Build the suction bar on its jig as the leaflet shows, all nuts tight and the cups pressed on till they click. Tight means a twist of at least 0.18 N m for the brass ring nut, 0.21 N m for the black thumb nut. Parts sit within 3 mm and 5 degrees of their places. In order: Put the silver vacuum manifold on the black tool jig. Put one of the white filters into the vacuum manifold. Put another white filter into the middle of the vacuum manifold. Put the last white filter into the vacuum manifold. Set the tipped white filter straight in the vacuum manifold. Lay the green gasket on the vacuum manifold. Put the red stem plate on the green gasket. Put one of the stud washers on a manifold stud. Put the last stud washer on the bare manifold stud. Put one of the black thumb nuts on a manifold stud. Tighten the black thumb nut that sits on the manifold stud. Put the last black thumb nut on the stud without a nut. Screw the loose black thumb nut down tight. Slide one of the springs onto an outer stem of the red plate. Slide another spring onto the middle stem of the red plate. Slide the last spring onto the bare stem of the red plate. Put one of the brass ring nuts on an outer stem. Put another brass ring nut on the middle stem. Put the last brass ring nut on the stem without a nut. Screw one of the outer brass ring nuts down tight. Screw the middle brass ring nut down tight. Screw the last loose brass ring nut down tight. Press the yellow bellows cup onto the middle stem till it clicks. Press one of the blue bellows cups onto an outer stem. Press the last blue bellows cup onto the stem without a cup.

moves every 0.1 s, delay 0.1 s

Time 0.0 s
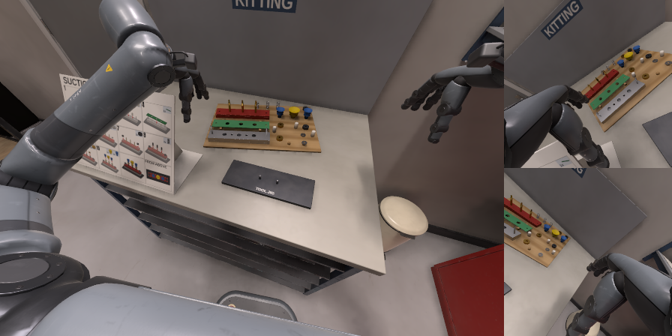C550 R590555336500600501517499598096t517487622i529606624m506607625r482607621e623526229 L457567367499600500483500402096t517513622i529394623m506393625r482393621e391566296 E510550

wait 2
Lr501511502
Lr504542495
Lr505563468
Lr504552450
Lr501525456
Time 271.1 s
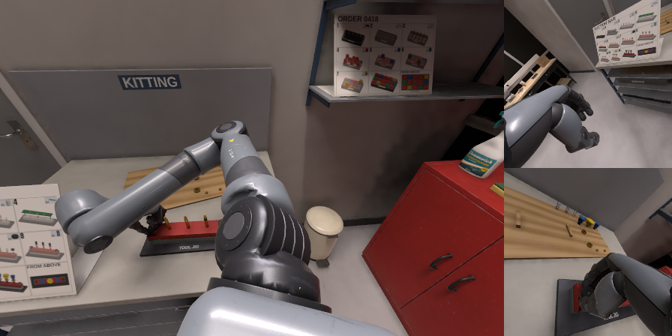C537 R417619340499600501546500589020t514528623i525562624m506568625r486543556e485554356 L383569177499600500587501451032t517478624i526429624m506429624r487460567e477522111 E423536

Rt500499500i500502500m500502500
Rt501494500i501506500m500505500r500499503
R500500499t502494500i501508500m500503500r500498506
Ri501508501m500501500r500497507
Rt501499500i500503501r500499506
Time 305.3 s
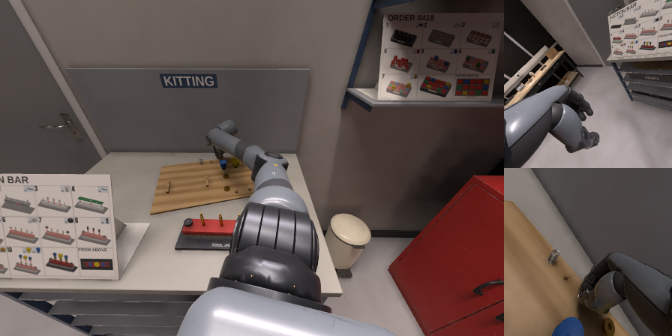C537 R454629454499600500452499588006t517535624i524557625m506559624r487541565e510576354 L383569177499600500587501451032t517478624i526429624m506429624r487460567e477522111 E423536

Rr500500497
Ri499494499
R500499500r500500497
R500496500
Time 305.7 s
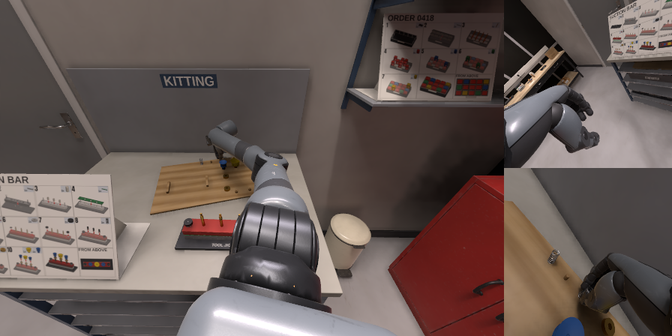C537 R454629454499600500452499588006t517535624i524557625m506559624r487541561e510576354 L383569177499600500587501451032t517478624i526429624m506429624r487460567e477522111 E423536

R500492500r500501497
R500487500t501509497
R501483500500499500500r500501498
R501480496500495500500r500501499
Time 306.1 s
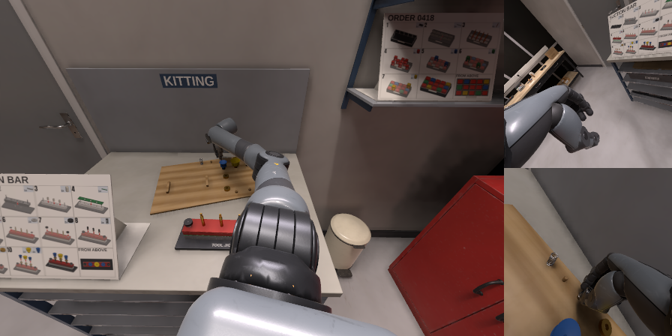C537 R454625454499600501452499588006t517535624i524557625m506559624r487542558e511574354 L383569177499600500587501451032t517478624i526429624m506429624r487460567e477522111 E423536

R501478491500490500500
R503476483499485500500
R505474476499482500500t501509497i499493497m500496498r500501499
R506475469500481500500t501510497e534491494
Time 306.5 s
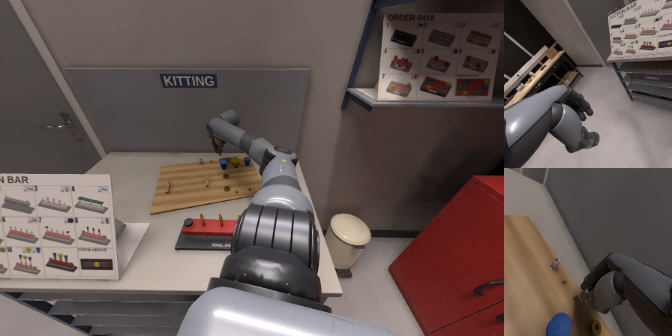C537 R455616450499600501440499580006t516535623i524557626m506559624r486542557e517571354 L383569177499600500587501451032t517478624i526429624m506429624r487460567e477522111 E423536

R506477465500481500500e532495493
R506480462499481500500t502511497e529499491
R507483460499481500500
R507485457499481500500
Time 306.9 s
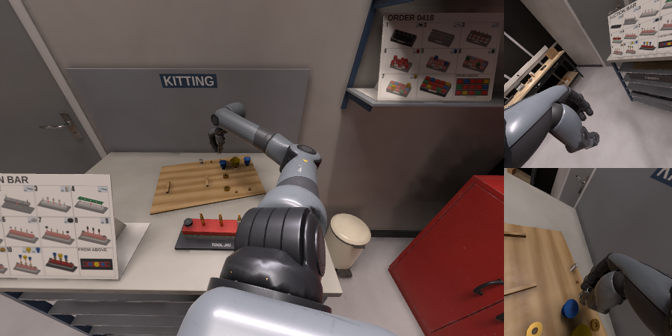C537 R457606436499600501420498560006t516535623i524557625m506559624r486543556e531568351 L383569177499600500587501451032t517478624i526429624m506429624r487460567e477522111 E423536

R508486455498481500500
R508487454498480500500
R508489453499480500500
R508490452499481499500
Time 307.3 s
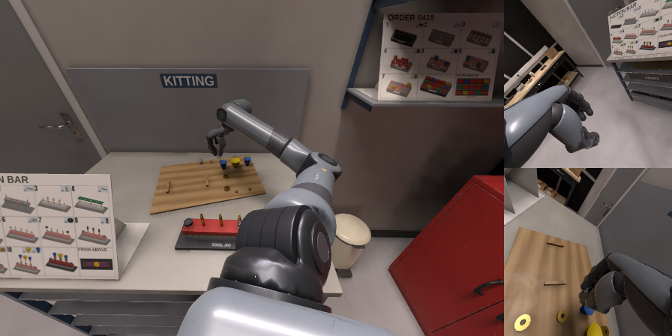C537 R461599417499600501406498535005t516535624i524557625m506559624r486543556e542572345 L383569177499600500587501451032t517478624i526429624m506429624r487460567e477522111 E423536

R508491451499481499500e518505486
R508493451498481500500
R508494451498481500500
R508495451499480500500
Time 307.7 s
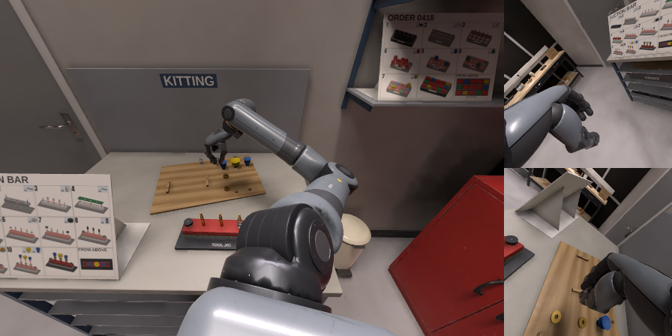C537 R464595396499600502400499507005t516535624i524557625m506559624r486543556e550576338 L383569177499600500587501451032t517478624i526429624m506429624r487460567e477522111 E423536

R508496452499480500500
R508497453498481499500
R507498455498481499500
R507500457499481500500e508504489
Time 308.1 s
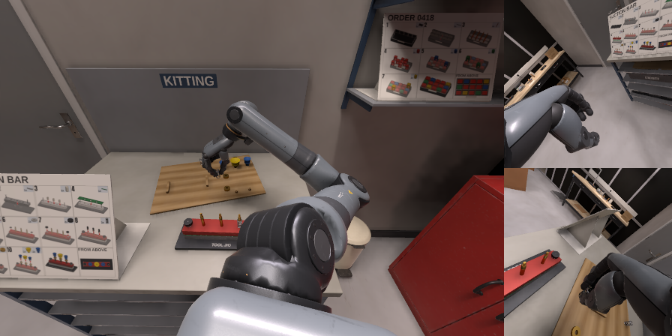C537 R468593375499600502402500478005t516535624i524557625m506559624r486543556e555580332 L383569177499600500587501451032t517478624i526429624m506429624r487460567e477522111 E423536

R507501458499481500500
R507502460499481500500
R506504463498481500500
R505507468498481500500
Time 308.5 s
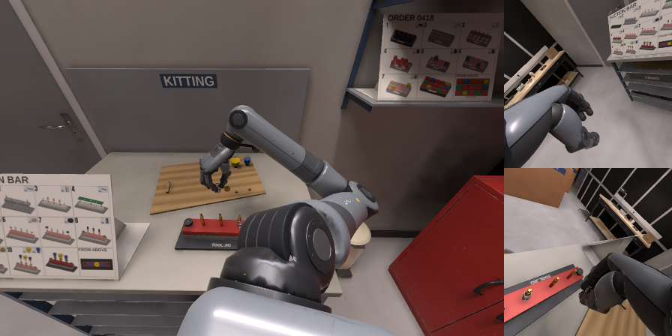C537 R471594357499600502412500452005t516535624i524557625m506559624r486543556e558582327 L383569177499600500587501451032t517478624i526429624m506429624r487460567e477522111 E423536

R504509473499481499500
R503509480499483499500
R502509486499486500500
R501506493499492500500
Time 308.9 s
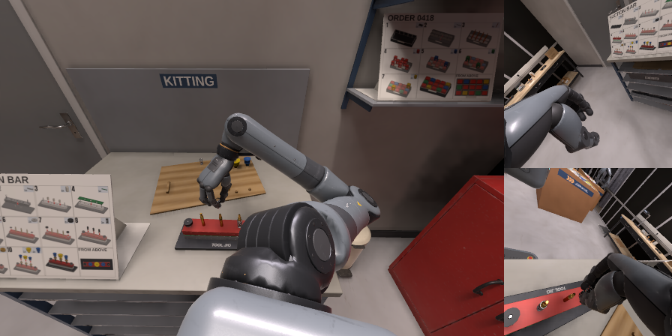C537 R473597345500600501429500430005t516535624i524557625m506559624r486543556e559584326 L383569177499600500587501451032t517478624i526429624m506429624r487460567e477522111 E423536

hold
R500500500500500500500
hold
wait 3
R500504500
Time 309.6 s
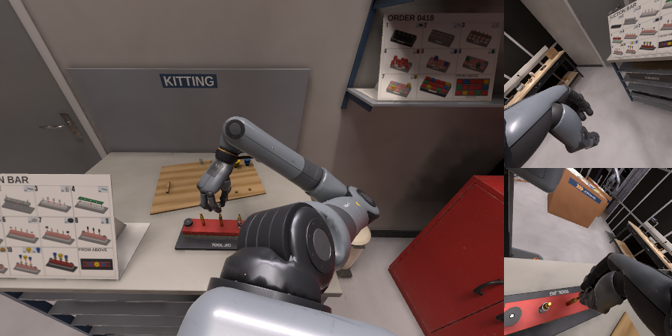C537 R473599343500600500434500425005t516535624i524557625m506559624r486543556e558584326 L383569177499600500587501451032t517478624i526429624m506429624r487460567e477522111 E423536

R500509500
R500509499
R500506500
R500505500
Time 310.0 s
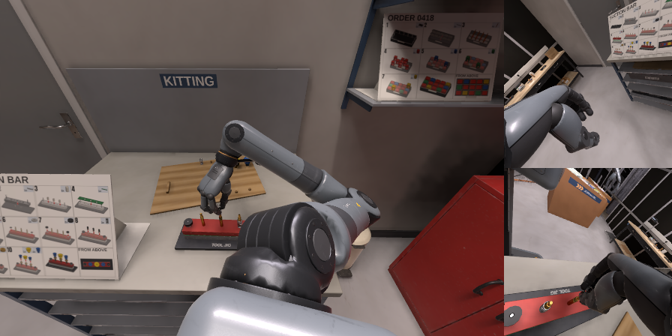C537 R473601343500600500434500425005t516535624i524557625m506559624r486543556e559585325 L383569177499600500587501451032t517478624i526429624m506429624r487460567e477522111 E423536

R500505500
hold
hold
R500500500
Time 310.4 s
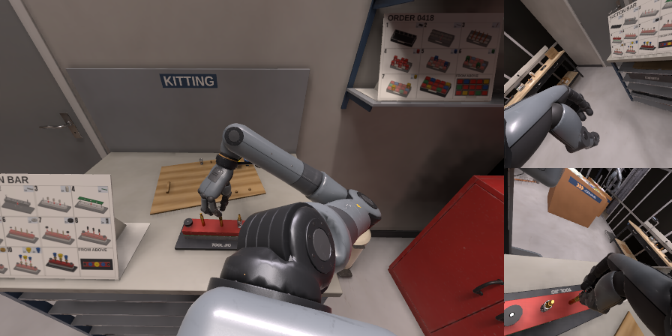C537 R473603343500600500434500425005t516535624i524557625m506559624r486543556e559585324 L383569177499600500587501451032t517478624i526429624m506429624r487460567e477522111 E423536

hold
R500501500
R500508500
R500515500e504500496
R500518500
R500518500
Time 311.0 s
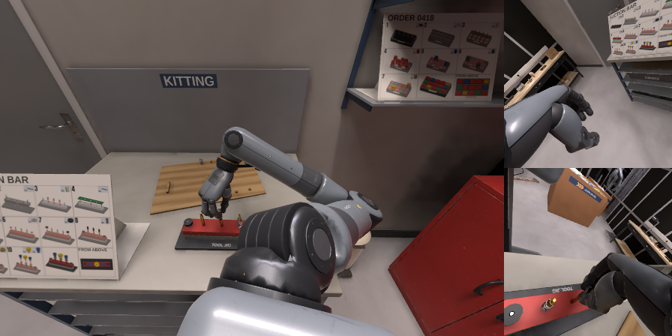C537 R473607343500600500434500425005t516535624i524557625m506559624r486543556e560585323 L383569177499600500587501451032t517478624i526429624m506429624r487460567e477522111 E423536

R500518499
R500518499
R499513499
R499507499t501508498i500496499m500497499
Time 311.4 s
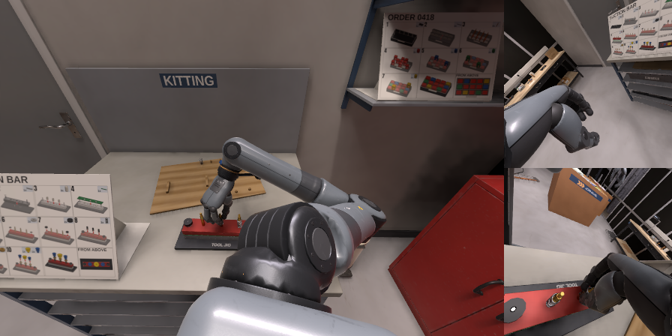C537 R473615343500600500434500425006t516535624i524556625m506558624r486543556e561586321 L383569177499600500587501451032t517478624i526429624m506429624r487460567e477522111 E423536

Rt500503500i500499500m500499500
Rt500499500i500501500m500501500
Ri500501500m500502500
Rt500499499i500502500m500503500
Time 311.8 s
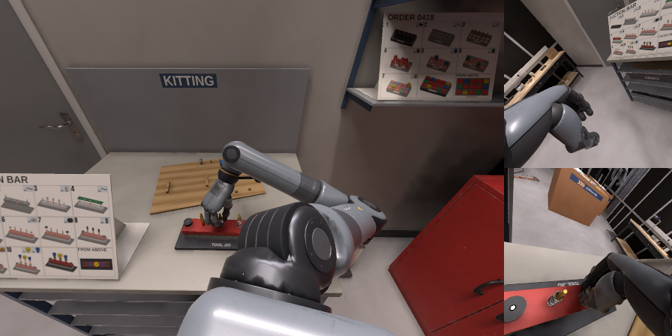C537 R473616343500600500434500425008t516533624i524557625m506558624r486543556e561587321 L383569177499600500587501451032t517478624i526429624m506429624r487460567e477522111 E423536

Rt500499499i500503500m500503500
Rt500495499i501507499m500506500r500499502
Rt500495500i501507500r500498506
Rm500503501r500497506
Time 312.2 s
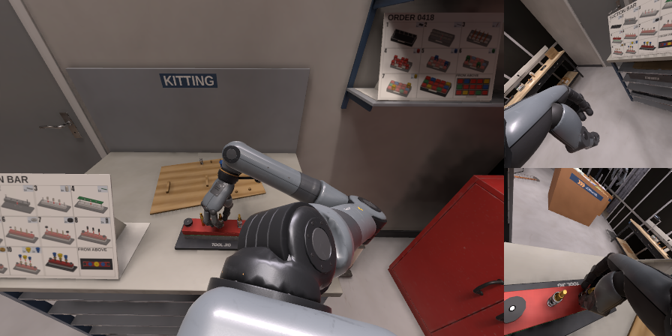C537 R473616343500600500434500425014t516531623i525560625m506563624r486543556e561587321 L383569177499600500587501451032t517478624i526429624m506429624r487460567e477522111 E423536

Rt501499500r500498507
Rr500499505
hold
Rr500500502
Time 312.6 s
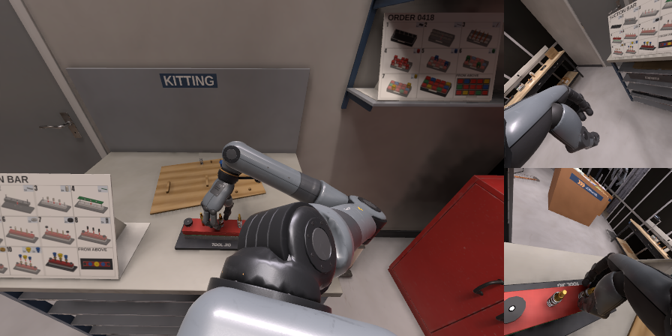C537 R473616343500600500434500425021t517528623i525565625m506566625r487540565e561587321 L383569177499600500587501451032t517478624i526429624m506429624r487460567e477522111 E423536

hold
hold
R500488500
R500477500
R500473499
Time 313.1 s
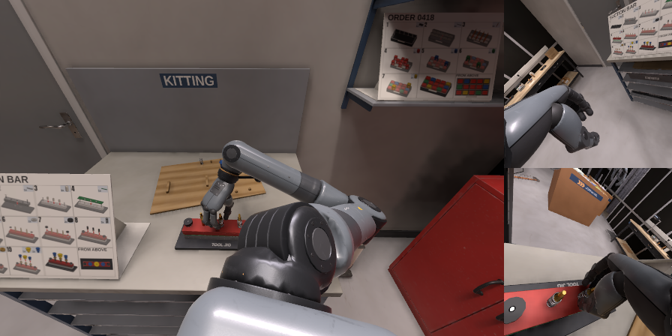C537 R473614343500600500434500425021t517528623i525565625m506566625r487540566e561587321 L383569177499600500587501451032t517478624i526429624m506429624r487460567e477522111 E423536

R500474500500501500500t500497500i500503500m500503500
R499480505500506500500i500504500
R496487511500511500500m500503500
R494490518499515500500
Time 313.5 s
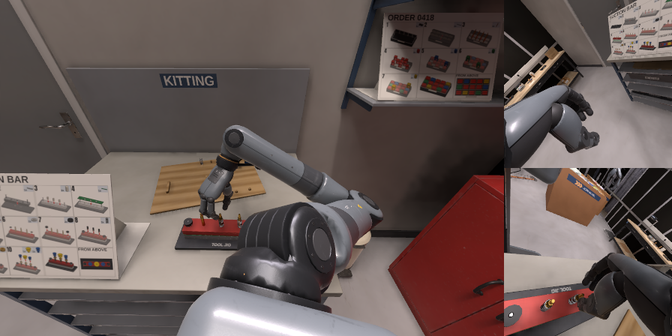C537 R473604344499600501431500427025t517526623i525568625m506568625r487540566e560585324 L383569177499600500587501451032t517478624i526429624m506429624r487460567e477522111 E423536

R491491524500518500500
R489493529500519500500e496494508
R488494533500519500500e495493510
R487496536500518501500e493494512
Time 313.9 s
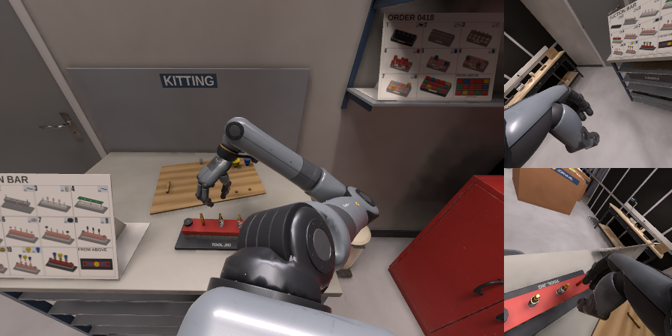C537 R469600353500600500415500447027t517525623i526569625m506569625r487540566e558584327 L383569177499600500587501451032t517478624i526429624m506429624r487460567e477522111 E423536

R485498539501518501500
R485499541501519500500
R484500543501519500500
R483501545501519500500
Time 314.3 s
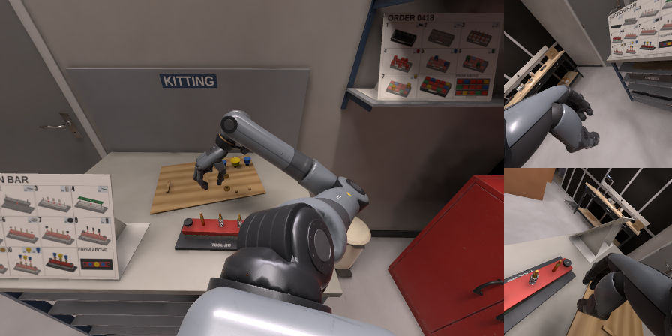C537 R463598370499600500404499472027t517525623i526569625m506569625r487540566e554581333 L383569177499600500587501451032t517478624i526429624m506429624r487460567e477522111 E423536

R483503545501519500500
R483504545501519500500
R483504546501519501500
R483505547501519501500e482488516
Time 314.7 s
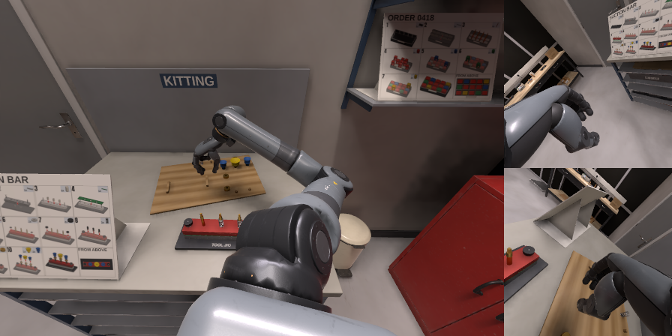C537 R455599390500600499400500501027t517525623i526569625m506569625r487540566e546578340 L383569177499600500587501451032t517478624i526429624m506429624r487460567e477522111 E423536

R483507547501519500500
R483508546501519500500
R483508545501519500500
R483509545501519500500
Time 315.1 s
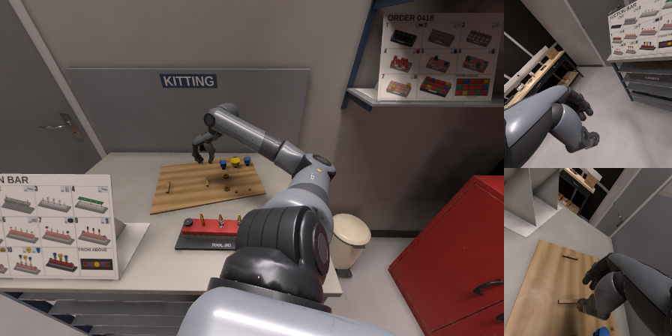C537 R448602410499600499404500529027t517525623i526569625m506569625r487540566e537573348 L383569177499600500587501451032t517478624i526429624m506429624r487460567e477522111 E423536

R483511544502519500500
R485513542502519500500
R486513540501519500500
R486515537501519500500
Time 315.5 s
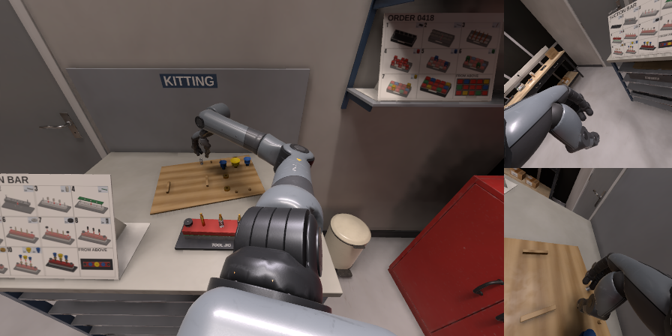C537 R441606429499600499416500555027t517525623i526569625m506569625r487540566e524568354 L383569177499600500587501451032t517478624i526429624m506429624r487460567e477522111 E423536

R487517535502519500500
R488519531502519500500
R489521527501518500500
R492522519501516500500
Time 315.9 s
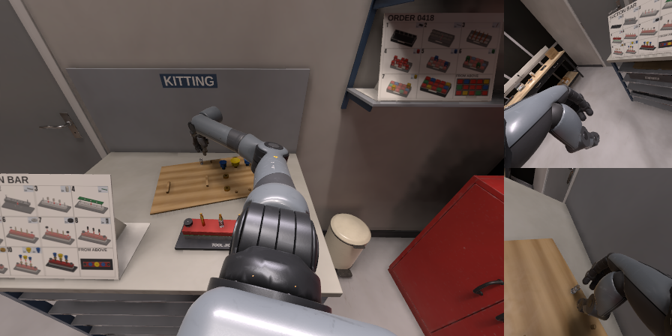C537 R435613444499600499435500576027t517525623i526569625m506569625r487540566e508569356 L383569177499600500587501451032t517478624i526429624m506429624r487460567e477522111 E423536

R494520512502514500500
R497512506502508500500
R499504502
R500501500
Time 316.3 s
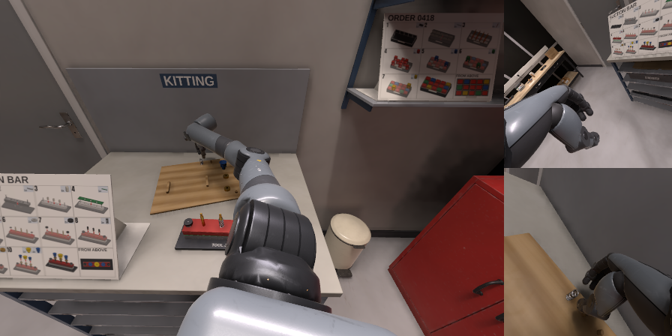C537 R433621451499600500452499588027t517525623i526569625m506569625r487540566e497572355 L383569177499600500587501451032t517478624i526429624m506429624r487460567e477522111 E423536

hold
hold
hold
R495502495
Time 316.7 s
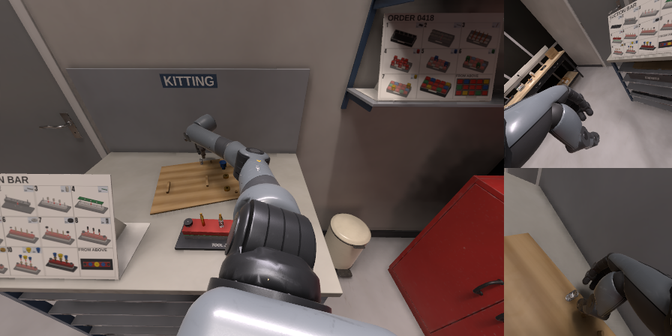C537 R433621451499600501451499587027t517525623i526569625m506569625r487540566e497573355 L383569177499600500587501451032t517478624i526429624m506429624r487460567e477522111 E423536

R491505491
R493509494
R497513498
R499515500
